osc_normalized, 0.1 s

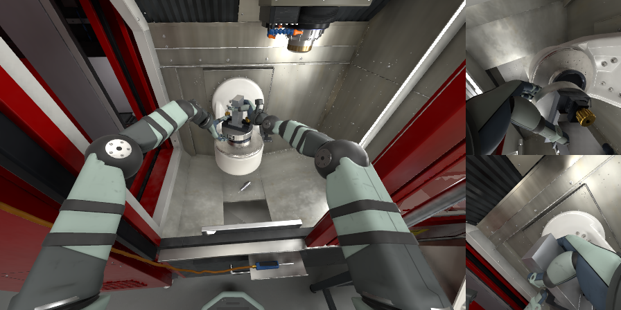R 773 2 1259, 27 96 -3, 96 -27 2, 39, tips 11 14 105, 16 74 107, 2 58 104, -10 65 102. L 739 31 1170, 60 -77 -22, 13 -18 98, 81, tips 13 10 103, 18 -91 104, 4 -90 105, -10 -90 102. Base. Head 0 43. Camera 148 -1 1565, 72 0 -69, 0 -100 0

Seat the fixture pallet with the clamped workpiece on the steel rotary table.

[0.000, 0.000, 0.000, 0.000, 0.000, 0.000, 0.39, 0.000, 0.000, 0.000, 0.000, 0.000, 0.000, 0.000, 0.000, 0.000, -0.004, 0.023, 0.004, 0.000, 0.000, 0.000, 0.000, 0.000, 0.000, -0.81, 0.000, 0.000, 0.000, 0.000, 0.000, 0.000, 0.000, 0.000, 0.000, 0.000, 0.000, 0.000, 0.019, 0.001, 0.000, 0.000, 0.000]
